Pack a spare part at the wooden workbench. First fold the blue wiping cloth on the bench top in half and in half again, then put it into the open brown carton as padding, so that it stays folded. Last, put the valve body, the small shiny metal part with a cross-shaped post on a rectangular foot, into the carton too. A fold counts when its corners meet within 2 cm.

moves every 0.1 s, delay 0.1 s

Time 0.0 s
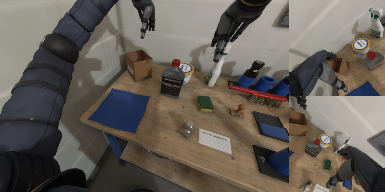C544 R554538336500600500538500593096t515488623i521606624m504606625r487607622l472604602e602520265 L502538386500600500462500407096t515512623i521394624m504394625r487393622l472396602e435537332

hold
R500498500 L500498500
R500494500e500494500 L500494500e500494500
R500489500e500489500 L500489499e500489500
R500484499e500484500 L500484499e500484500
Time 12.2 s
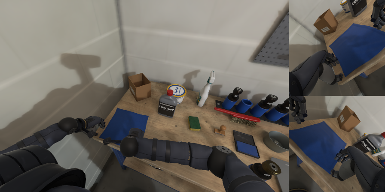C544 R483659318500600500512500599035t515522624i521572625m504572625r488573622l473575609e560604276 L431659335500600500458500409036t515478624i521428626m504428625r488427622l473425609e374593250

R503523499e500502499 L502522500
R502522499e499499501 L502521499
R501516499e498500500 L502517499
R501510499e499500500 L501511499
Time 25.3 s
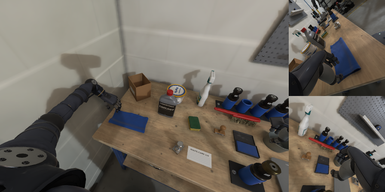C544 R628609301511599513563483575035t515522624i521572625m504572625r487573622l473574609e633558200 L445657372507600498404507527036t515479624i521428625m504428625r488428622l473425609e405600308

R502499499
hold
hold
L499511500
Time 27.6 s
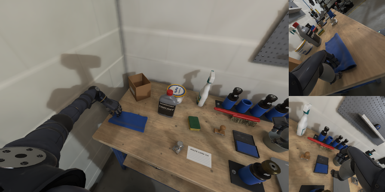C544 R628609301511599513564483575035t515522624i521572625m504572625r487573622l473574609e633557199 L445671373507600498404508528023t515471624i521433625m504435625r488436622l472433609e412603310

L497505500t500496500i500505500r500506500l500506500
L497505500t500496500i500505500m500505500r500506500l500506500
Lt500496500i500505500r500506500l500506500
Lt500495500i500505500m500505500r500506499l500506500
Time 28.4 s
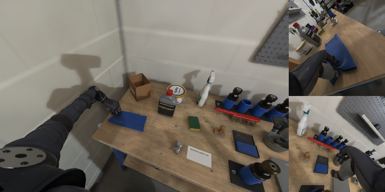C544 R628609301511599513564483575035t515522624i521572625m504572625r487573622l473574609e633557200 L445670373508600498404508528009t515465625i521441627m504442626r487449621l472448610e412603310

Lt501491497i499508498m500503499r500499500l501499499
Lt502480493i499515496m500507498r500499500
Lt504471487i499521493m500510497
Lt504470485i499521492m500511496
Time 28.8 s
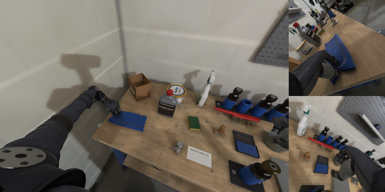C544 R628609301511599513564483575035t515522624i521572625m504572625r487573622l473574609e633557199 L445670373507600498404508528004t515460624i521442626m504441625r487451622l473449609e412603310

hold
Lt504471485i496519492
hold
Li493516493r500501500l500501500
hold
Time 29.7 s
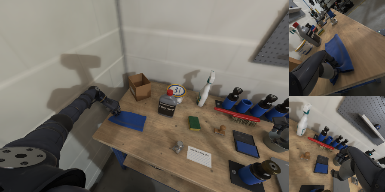C544 R628609301511599513564483575035t515522624i521572625m504572625r487573622l473574609e633557200 L445670373507600499404507528000t510459624i517445626m503443626r487451622l473449609e412603310

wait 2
L504495498
L509485496
L515475494
L520468493
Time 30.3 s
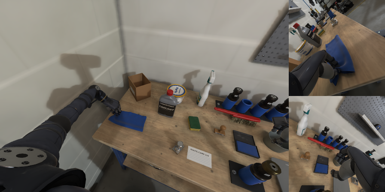C544 R629609301511599513564483575035t515522624i521572625m504572625r487573622l473574609e633557199 L448666371507600498404507528000t511459624i518445626m503443626r487451622l473449609e408603307

L526468491500501501500
L532473490
L535482489499500500500
L538491488
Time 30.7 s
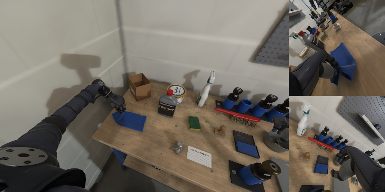C544 R629609301511599513564483575035t515522624i521572625m504572625r487573622l473574609e633557199 L460653367505600498404506528000t511459624i518445626m503443626r487451622l473449609e407603306

L539501487
L539509487
L536515488
L531519490
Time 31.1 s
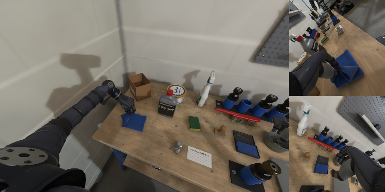C544 R629609301511599513564483575035t515522624i521572625m504572625r487573622l473574609e633557199 L475654362506600497404506528000t511459624i518445626m503443626r487451622l473449609e411607306

L523520492
L516518495
L509515497
L504512498
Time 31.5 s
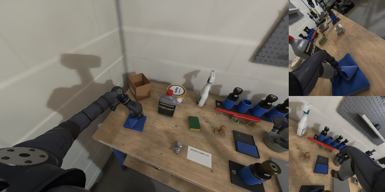C544 R628609301511599513564483575035t515522624i521572625m504572625r487573622l473574609e633557199 L486663359506600497404506528000t511459624i518445626m503443626r487451622l473449609e418612305

L502506499
hold
L500500500
hold
Li501518492r500499500l500499501
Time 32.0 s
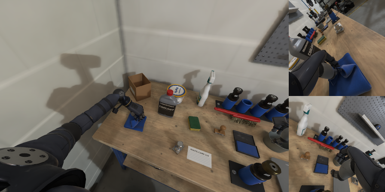C544 R629609301511599513564483575035t515522624i521572625m504572625r487573622l473574609e633557199 L487665358506600498404506528000t511459624i518445626m503443626r487451622l473449609e419612305

Lt506482492i502510496m501504498r500493501l498494501
L499499500t505505499i503493499m501492499r499483501l497485502
Lt505520501i503485500m501486499r500480500l499478500
L500499500t504524501i502481500m500484499r500480500l501481499
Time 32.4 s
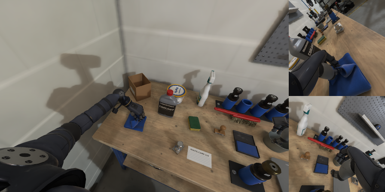C544 R629609301511599513564483575035t515522624i521572625m504572625r487573622l473574609e633557199 L487665358506600498404506528005t512460623i520442625m504439625r487441623l470440610e419612305

L500498500t502521501i501484500r501489499
L500496500t501508500i501493500m500495500r500494499l501494499
L500487500t500501500i500499500
L500478500500499500500r500499500
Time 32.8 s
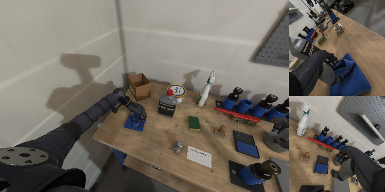C544 R629609301511599513564483575035t515522624i521572625m504572625r487573622l473574609e633557199 L487664358506600497404506528042t515482624i521425625m504425625r487426621l472424609e419612305

L500472501500496500500
L501472502500493500500e489492502
L501480504500488500500
L501488505500484499500
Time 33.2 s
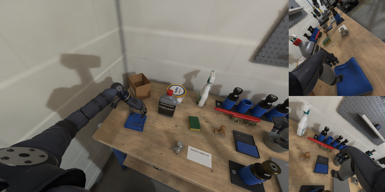C544 R629609301511599513564483575035t515522624i521572625m504572625r487573622l473574609e633557199 L487651359506600499402506517041t515481624i521426625m504425625r487425622l472423609e414609306

L501492505500483499500
L500493505500482500500
L500493505500482500500
L501492505500483500500
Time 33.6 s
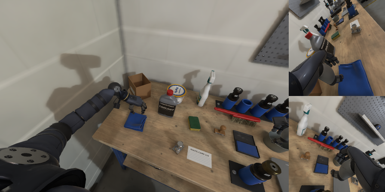C544 R629609301511599513564483575035t515522624i521572625m504572625r487573622l473574609e633557199 L487648362506600500400506493041t515481624i521426625m504425625r487425622l472423609e411609303

L501492505500483500500
L501492505501482500500
L501492505501482500500
L501492506500483500500
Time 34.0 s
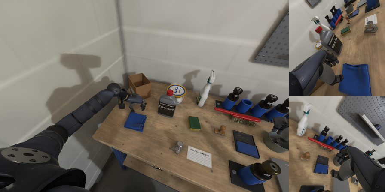C544 R629609301511599513564483575035t515522624i521572625m504572625r487573622l473574609e633557199 L488644364506600503407507464041t515481624i521426625m504425625r487425622l472423609e408610300

L501493506500483500500
L501493505500482500500
L501492505500482500500
L501491505500482500500
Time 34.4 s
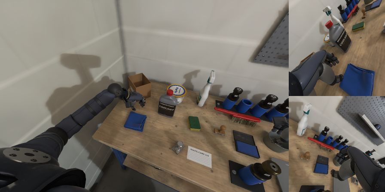C544 R629609301511599513564483575035t515522624i521572625m504572625r487573622l473574609e633557199 L488641367506600504420507440041t515481624i521426625m504425625r487425622l472423609e409612299

L502492505500483500500
L501493504500485500500
L501494504500487500500
L501496503500489501500
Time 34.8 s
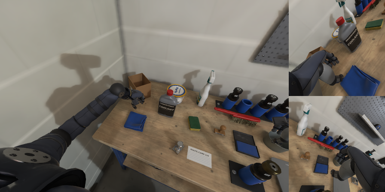C544 R629609301511599513564483575035t515522624i521572625m504572625r487573622l473574609e633557199 L489638369505600505436507423041t515481624i521426625m504425625r487425622l472423609e412614299

L501497502500492501500
L501497501501495500500
L500498501501497500500
hold
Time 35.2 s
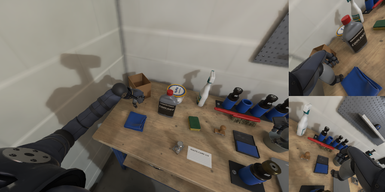C544 R629609301511599513564483575035t515522624i521572625m504572625r487573622l473574609e633557199 L489637370504600506444507418041t515481624i521426625m504425625r487425622l472423609e414615299

hold
hold
L501498504500496500500t500502500i500498500m500498500r500498500l501498500
L501496508500492500500
L502495511499488500500
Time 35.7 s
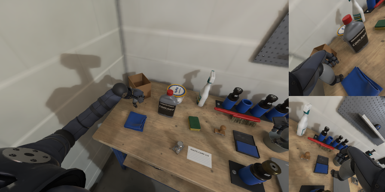C544 R629609301511599513564483575035t515522624i521572625m504572625r487573622l473574609e633557199 L489636371504600506447507415042t515482624i521425625m504425625r487425622l472422609e416615300

L503494513500486500500
L504492515500484500500
L503492516500483500500
L503492516500482500500
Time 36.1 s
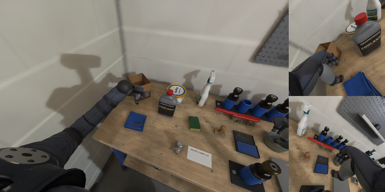C544 R629609301511599513564483575035t515522624i521572625m504572625r487573622l473574609e633557199 L491633377503600506468507406044t515483624i521424625m504424625r487423622l473421609e425616303

L504492516500482501500
L504492516500483501500
L503492516500483500500
L503492517500483500500
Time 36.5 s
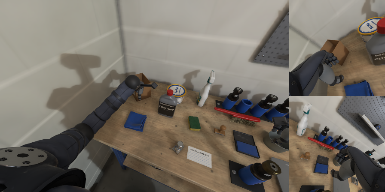C544 R629609301511599513564483575035t515522624i521572625m504572625r487573622l473574609e633557199 L492630384501600506494506400044t515483624i521424625m504423625r487423622l473421609e435615308

L503492518501483501500
L504494522501484501500
L506497528500486500500
L507500535500492500500
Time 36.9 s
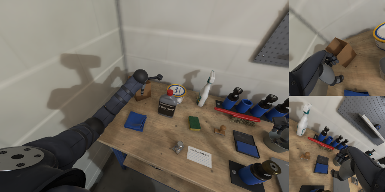C544 R629609301511599513564483575035t515522624i521572625m504572625r487573622l473574609e633557199 L494627393499600506519506402044t515483624i521424625m504423625r487423622l473421609e447610314

L508503539
L506505537
L505505530501500500500
L504503522
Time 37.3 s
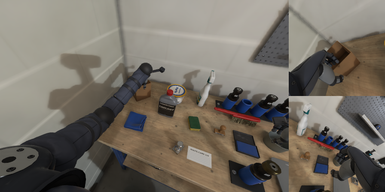C544 R628609301511599513564483575035t515522624i521572625m504572625r487573622l473574609e633557199 L496628408498600506524506403044t515483624i521424625m504423625r487423622l473421609e454603319

L503502515
L502501508
L501501503
L500500502
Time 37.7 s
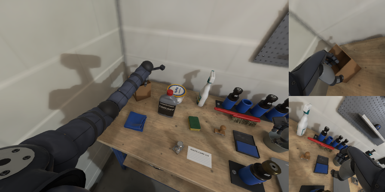C544 R628609301511599513564483575035t515522624i521572625m504572625r487573622l473574609e633557199 L498629415498600506524506403044t515483624i521424625m504423625r487423622l473421609e459597322

L499500501
hold
hold
L499508500t500495500i500504500m500503500r500504500l500505500
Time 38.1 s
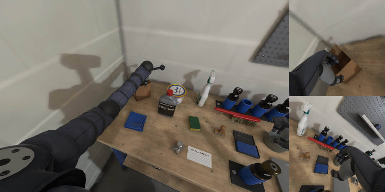C544 R629609301511599513564483575035t515522624i521572625m504572625r487573622l473574609e633557199 L498629415498600507524507403044t515483624i521424625m504423625r487423622l473421609e459597322

L499516501i500505500m500504500r500505500
L499521501t500495500i500505500r500505500l500505500
L498521501t500496500i500505500m500504500r500505500l500505500
L499518500500501499500t500496500i500505500m500504500r500505500l500505500
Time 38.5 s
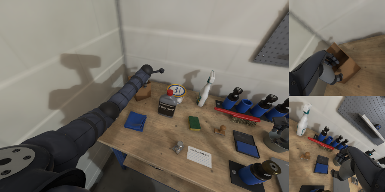C544 R629609301511599513564483575035t515522624i521572625m504572625r487573622l473574609e633557199 L497637416498600506524507403034t515477624i521429625m504428625r487429622l473427609e459599321

L499513500t500496500i500505500m500504500r500505500l500505500
L499506500t500496500i500505500m500504501r500505500l500505500
Lt500496500i500505500m500504501r500505500l500505500
Lt500496500i500505500m500504500r500505500l500504500
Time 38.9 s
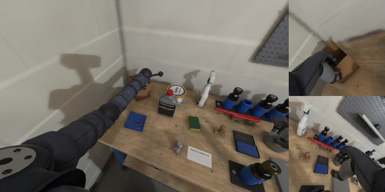C544 R629609301511599513564483575035t515522624i521572625m504572625r487573622l473574609e633557199 L497641416499600506523507403024t515473624i521436626m504433626r487435622l473433609e459600321

Lt500496500i500506500m500506500r500505500l500505500
Lt499496500i500506500m500506500r500505500l500504500
Lt499496500i500506500m500505500r500505500l500504500
Lt500496500i500506500m500506500r500505500l500505500
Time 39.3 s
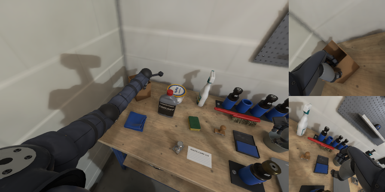C544 R629609301511599513564483575035t515522624i521572625m504572625r487573622l473574609e633557199 L497641416499600506523507403013t515468624i521442626m504439626r487441622l473439609e459600321

Lt500495500i500506500m500506500r500505500
Lt500495500i500506500m500506500r500505500l500505500
Lt500495500m500506499r500505500l500505500
Lt500499499m500501499r500505500l500506500
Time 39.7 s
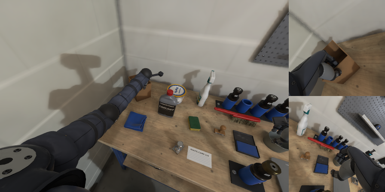C544 R629609301511599513564483575035t515522624i521572625m504572625r487573622l473574609e633557199 L497641416499600507523507403003t515464625i521447626m504446626r487447622l472444609e459600321

Lt501494498i500505498m500501499r500505500l500506500
L500500499t501489496i499508497m500501499
L500500491t501485495i499509496m500502499
L499500482m500502499
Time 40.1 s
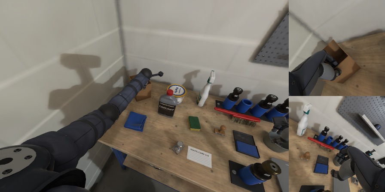C544 R628609301511599513564483575035t515522624i521572625m504572625r487573622l473574609e633557199 L497641414499600507523507403000t515462624i521448626m504448624r487451622l472450609e458602320

L498500475499500500500i499509496m500502499r501504498l500501500e485516490
L498500471e484516489
L499500470498500500500
L499501471i500510497m500501500
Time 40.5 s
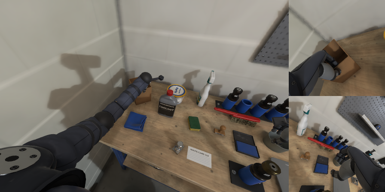C544 R629609301511599513564483575035t515522624i521572625m504572625r487573622l473574609e633557199 L497641404499600506523506403000t515462624i520448626m504449624r487452622l472451609e453608316

L499500475
L499500479
L499500484498500500500
L500500488
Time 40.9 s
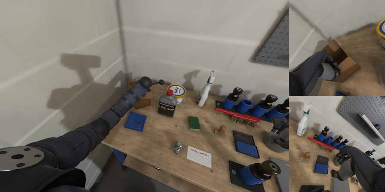C544 R629609301511599513564483575035t515522624i521572625m504572625r487573622l473574609e633557199 L496641393499600505523505403000t515462624i521449626m504449624r488453622l472451609e448614310

L500500494
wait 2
Lt501490497i499507498r500501499
Lt500496499i500502499r500501500
Lt500501500i500499500m500499500r500499500l500499500
